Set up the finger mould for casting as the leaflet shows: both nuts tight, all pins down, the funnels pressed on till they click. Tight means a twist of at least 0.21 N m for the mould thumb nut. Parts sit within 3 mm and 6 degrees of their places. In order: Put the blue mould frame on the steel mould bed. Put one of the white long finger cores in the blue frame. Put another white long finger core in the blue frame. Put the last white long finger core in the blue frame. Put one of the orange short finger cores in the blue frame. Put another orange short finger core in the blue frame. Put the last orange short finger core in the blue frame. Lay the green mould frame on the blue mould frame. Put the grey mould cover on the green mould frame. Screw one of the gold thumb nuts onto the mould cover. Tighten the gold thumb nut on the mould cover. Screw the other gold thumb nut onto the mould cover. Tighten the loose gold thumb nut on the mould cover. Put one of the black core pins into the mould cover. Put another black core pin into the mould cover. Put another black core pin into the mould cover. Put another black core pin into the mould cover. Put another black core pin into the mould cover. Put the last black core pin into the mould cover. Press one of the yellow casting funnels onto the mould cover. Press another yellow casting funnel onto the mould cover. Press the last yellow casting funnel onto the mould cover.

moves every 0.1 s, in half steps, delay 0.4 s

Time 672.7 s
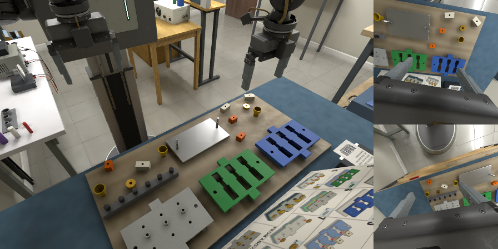C545 R443568358500600500587500549110e393494323 L551579366500600500587500549110e560503426

hold
B501500506
B503500520
L501500501 B505500539
L506502503 B507500553
R508500503 L507502505 B509500560
B509500558
B507500548
R494500499 B504500530
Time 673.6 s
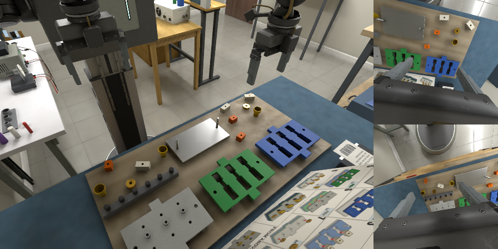C545 R451568359500600500583500555110e401494321 L557579375500600500583500555110e562503433

B502500512
R492498498 L492496495
hold
R499500498
hold
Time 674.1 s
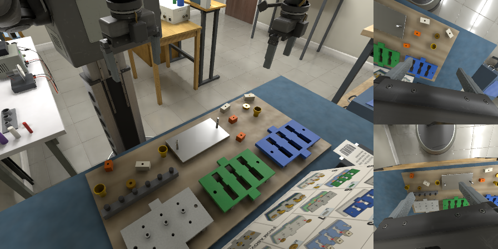C545 R469568363500600500573500568110e427494318 L571579397500600500573500568110e565503457

hold
hold
hold
hold
hold
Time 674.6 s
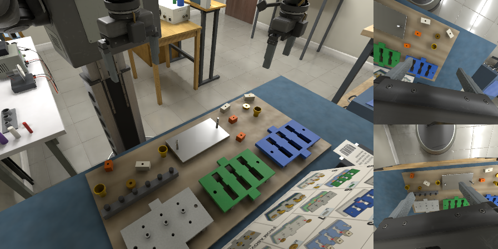C545 R468568363500600500573500568110e427494317 L571579396500600500573500568110e565503456

hold
R500516496500516500460e493494500 L501510497500518500460e494490494
R498534485500536500460e487486501 L501520490500538500460e488478488
R495546473500564500460e476474503 L500528481500566500460e480468479
R494546464500584500460e473470505 L502528476500584500460e482476474
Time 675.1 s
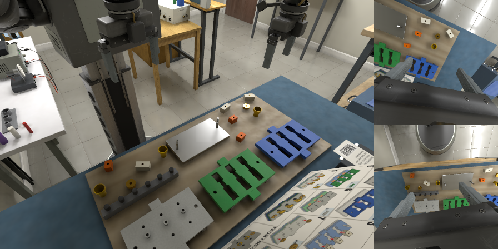C545 R468568363500600500573500568110e427494317 L570579396500600500573500568110e565503456

R495548461500596500460e478490495 L503528475500596500460e484490470
R497546460500600500471e485516483 L506524475500600500467e489498470
R497548460499600498500e491536473 L508524474500600500500
R496548458499600498500e491540470 L505526474500600500500e495514473
R496554458499602498500e491546470 L502526473500600500500e498520473
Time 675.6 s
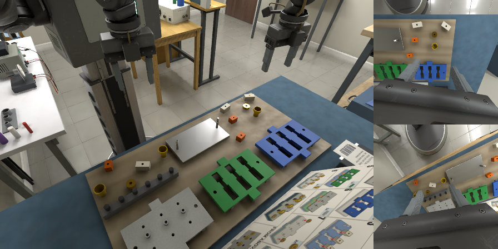C545 R467577358499600500596501529057e424490318 L571584393500600500596500529071e562498453

R496556458500600500500e493548474 L502526473497600499500e502526476
R495562461500600500500e495552473 L503528475497600499500e499522475
R495568461500600500500e495558473 L506530475500600500500e498524473
R498582462499600498500e498568473 L506532475500600500500e498530471
R495596461500596500500e499578475 L505534474500600500500e497530469
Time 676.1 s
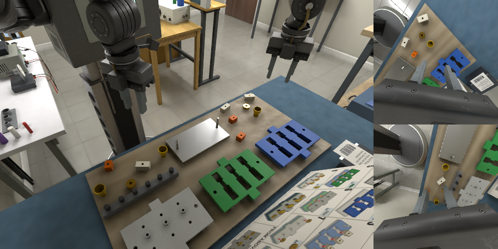C545 R466589348500600500586500448035e422497312 L572590387500600501586501449044e560500445

R496606467500580500500 L504536472499602498500e498534471
R497604476499558498500 L503538475499600498500e498536471
R496586486497536499500 L504544476500600500500e497536472
R499560494499518498500 L503550475500602500500e495542468
R502534499 L503562475500602500500e495550468
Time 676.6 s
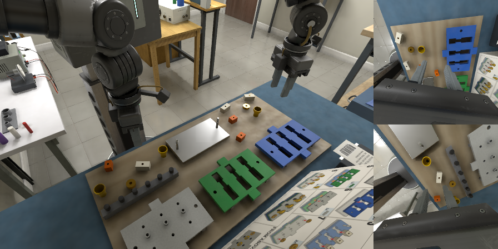C545 R465608338500600501521501402035e421512306 L573598380499600500519500402044e560507438

R500518500 L503572475498596501500e495556468
R500508500 L505578481498578501500e496556474
L502574487499552498500e499558482
L501558495499528498500e501546490
L499534498e503532498
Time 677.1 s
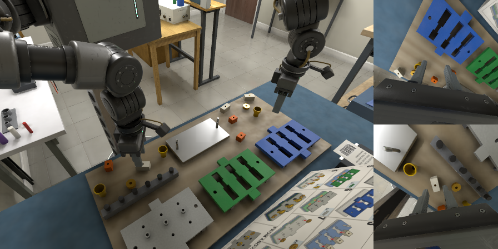C545 R465624336500600500498500400035e422527303 L574610374500600501440500420044e559516430

L500516500e503514501
L498510501500500500500
hold
hold
hold
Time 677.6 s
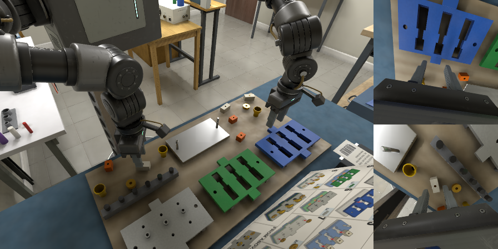C545 R465625335500600500499500400035e422527303 L575624372500600500417500444044e558528426

L499516503
L500532504
L500538504
L500530500
L499520498
L498512501
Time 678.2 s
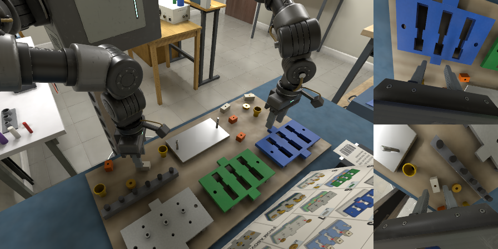C545 R465625335500600500499500400035e422528303 L574626372500600500417500444044e558530426

hold
hold
L500500500
L500500500500500500460
L500500500500500500460
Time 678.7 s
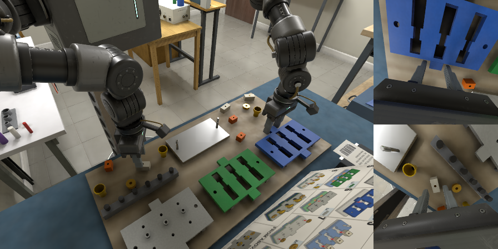C545 R465625335500600500499500400035e422528303 L574632372500600500417500444044e558534425

L500500500500500500460
L500500500500500500460
hold
hold
L500494500
L500484500
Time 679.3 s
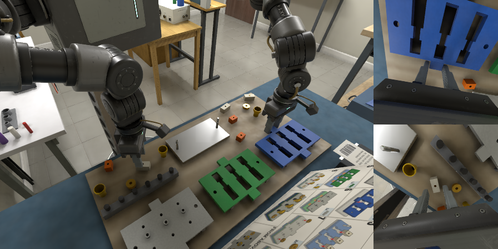C545 R465625335500600500499500400035e422528303 L575632372500600500417500444030e558534425

L491470501
L478458502
L451452504
L421452506
L397458508
L386464508
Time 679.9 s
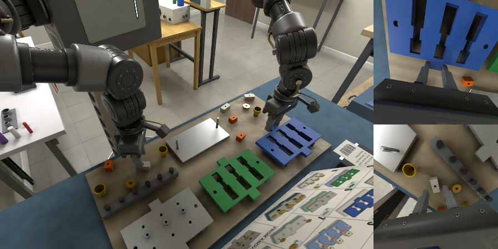C545 R465625335500600500499500400035e422528303 L574629372500600501417500444029e558533425

L383472508
L383478508e486478485
L381484509
L381486509
L380488510
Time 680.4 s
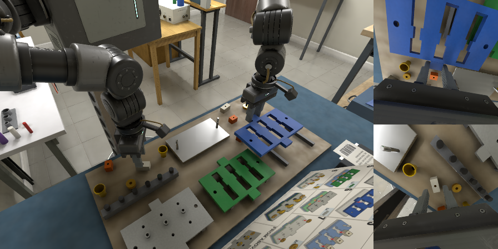C545 R465625335500600500499500400035e422528303 L553619374500600500417500444029e560524429

L381490509
L381496509
L383500508
L397504508
L421508506
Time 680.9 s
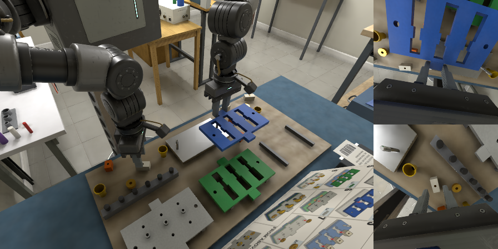C545 R465625335500600500499500400035e422528303 L525616376500600500418500443029e555521423

L451512504
L476514503
L494512501
L500508500
hold
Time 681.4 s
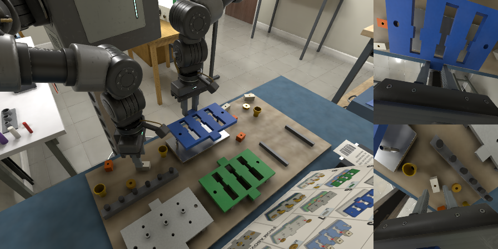C545 R465625335500600500499500400035e422528303 L501617377500600500417500444029e546523412

hold
hold
L501500502497500499500
L500502504496500498500
L500504504
L499506503
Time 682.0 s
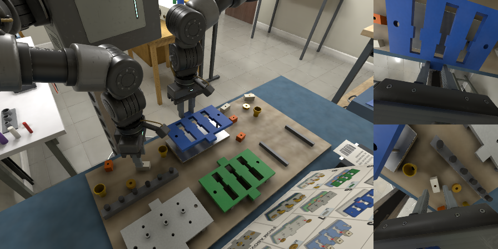C545 R465625335500600500499500400035e422528303 L499619378500600501417500444029e544525410

L500508500
L499508498
L501508497
L500508500503500498500
L500508500508500498500
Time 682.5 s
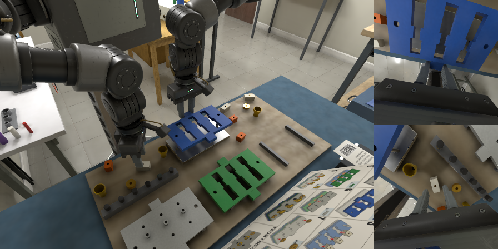C545 R465625335500600500499500400035e422528303 L499620378500600499417500444029e544526410

L498510501508500498500e484500486
L499512498e493502492
L500512500500500500500e499506498
L500510500497500502500e508508505
L500508500494500501500
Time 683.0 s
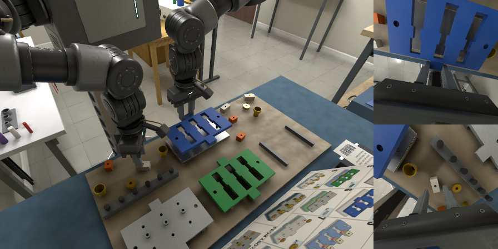C545 R465625336500600500499500400035e422528303 L499622378501600502418502444029e543527408

L500508500491500501500
R498500501 L498510501492500498500
L499512503
L501512502
L500512500
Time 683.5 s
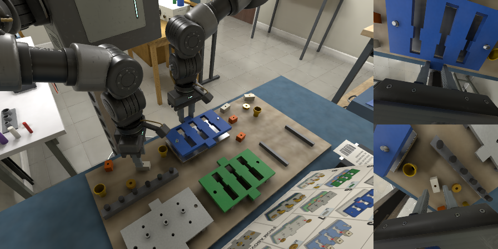C545 R465625335500600500499500400035e422527303 L499625378500600502418502443029e543529408

L500512500
L500512500
L500512500
L500510500
L500510500
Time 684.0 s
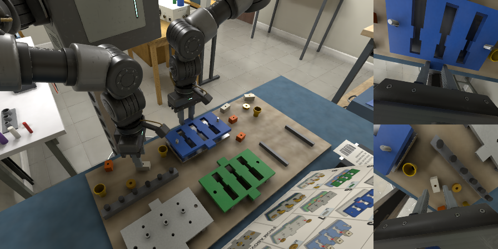C545 R465625336500600500499500400035e422527303 L499628378501600499418500443029e543531408

L500512500
L500510500
hold
L500498500
hold
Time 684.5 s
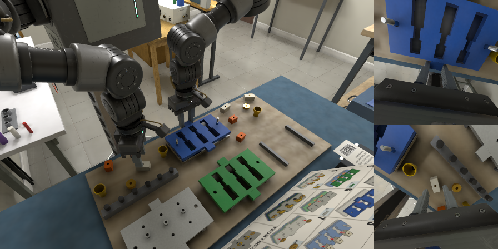C545 R465625336500600500499500400035e422527303 L499631378501600499418500443029e543534408

hold
hold
hold
hold
L500498500500500500514
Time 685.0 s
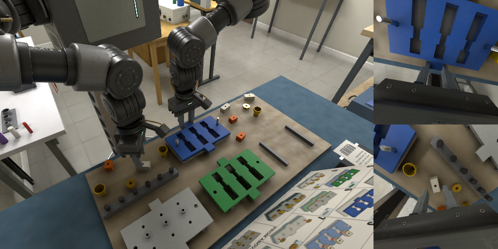C545 R465625336500600500499500400035e422527303 L499633378501600499418500443029e543535408

L500500500500500500513
hold
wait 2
L501492502
L501476502
L511464507500512500500
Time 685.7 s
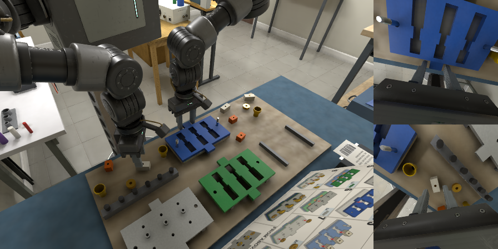C545 R465625336500600500499500400035e422527303 L499632378501600499418500443042e543535408

L528460518500530500493
L554466535501554502500
L575472550501576502500
L589480558500588500500
L592486559500594500500
L592492559502594499500e555474586
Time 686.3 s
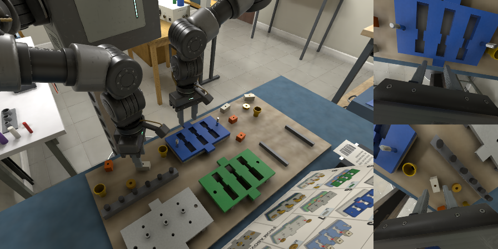C545 R465625335500600500499500400035e422527303 L501627379501600499413500450040e545530410

L589496558502594499500e547476586
L585500556502590499500
L579504553502582499500
L562508540502564499500
L540512527500542500500
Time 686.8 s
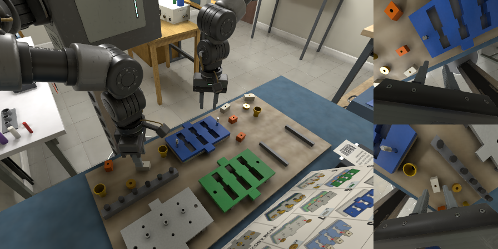C545 R465625336500600500499500400035e422527303 L521622392500600499402500518035e560523429

L519512512500522500500
L508512505
hold
hold
hold
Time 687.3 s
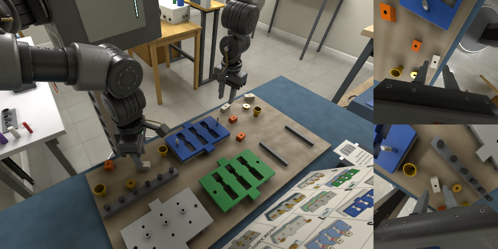C545 R465625336500600500499500400035e422527303 L538624403500600500429500570035e568522446

L497518499
L497534499
L497540499
L499532498
L500520500
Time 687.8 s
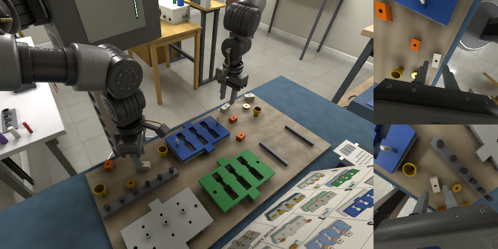C545 R465625336500600500499500400035e422527303 L539625404500600500431500573035e568523446

L498512501500500500465
hold
hold
hold
hold
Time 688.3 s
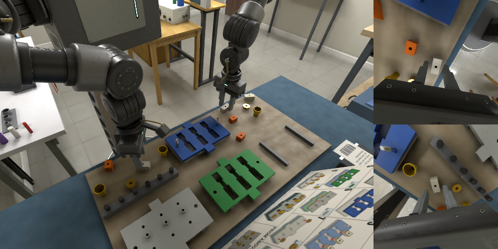C545 R465625336500600500499500400035e422527303 L539633404500600500431500572035e568529445

hold
L500498500
L500490500
L500478500500498500500
L496458493500492500500
L489442481500482500500
L472432454500458500500e473450460
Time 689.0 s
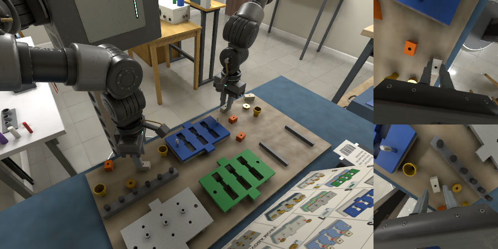C545 R465625336500600500499500400035e422527303 L538633404500600500431500573019e568529444

L455432426500436500500
L444444403500416500500
L438460395500408500500
L437480393500404500500
L439494392500402500500
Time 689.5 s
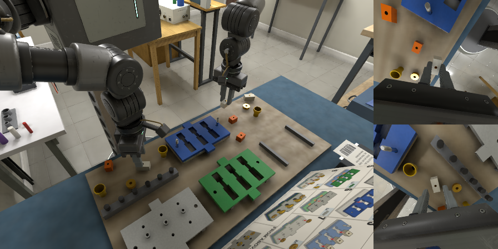C545 R465625336500600500499500400035e422527303 L536623400500600500422500563019e567522443

L439512392500402500500
L439528396500408500500
L452542421499428498500
L469548449497452499500
L488542477497476499500
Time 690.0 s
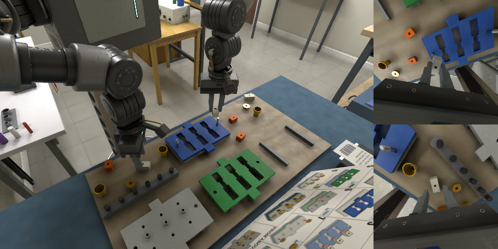C545 R465625336500600500499500400035e422527303 L522614376500600500400500493019e553519421

L498528492
L500514500e495502496
L500508500
hold
hold
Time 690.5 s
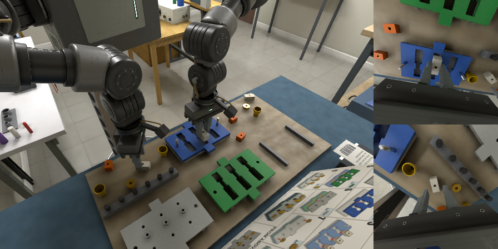C545 R465625335500600500499500400035e422527303 L512623359500600500417500444019e541530407

hold
L501500502
hold
hold
L499502503
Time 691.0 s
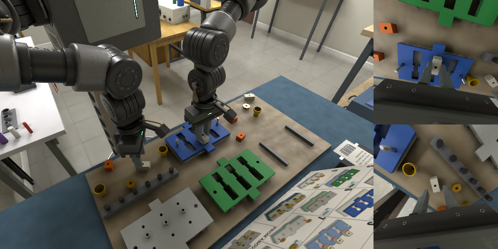C545 R465625335500600500499500400035e422527303 L512625358500600500417500444019e541531406

L499506503
L499508503
L501508502
L500508500
L500508500
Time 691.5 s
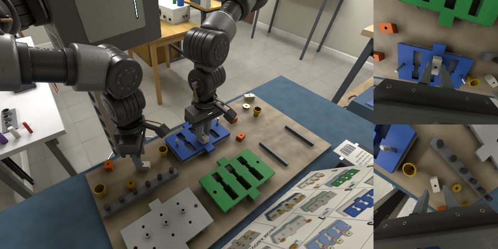C545 R465625336500600500499500400035e422527303 L512625359500600500417500444019e541531406

L500512500
L500514500
L500512500
L500508500
hold
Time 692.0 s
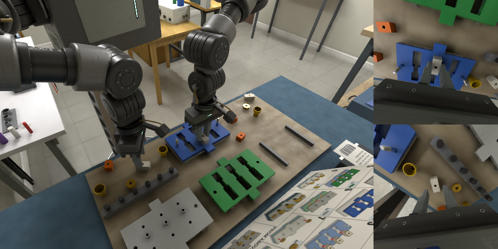C545 R465625336500600500499500400035e422527303 L512627359500600500417500444019e541532406

hold
R501518502
R501534502
R501540502
R501532502
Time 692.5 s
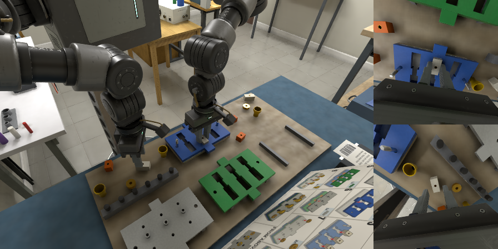C545 R465625336500600500499500400035e422527303 L512630359500600500417500444019e541534406

R501520502
R500512500500502500465 L499500503500498500515
L499500503500498500509
L500500500500500500500
hold
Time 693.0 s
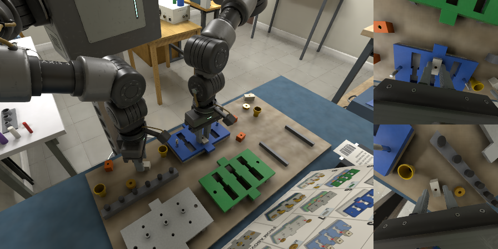C545 R465631336500600500499500400035e423532303 L512630359500600500417500444019e541534406

L500500500
hold
L500498500
R500490500 L500488500
R501478502 L501474502500498500500
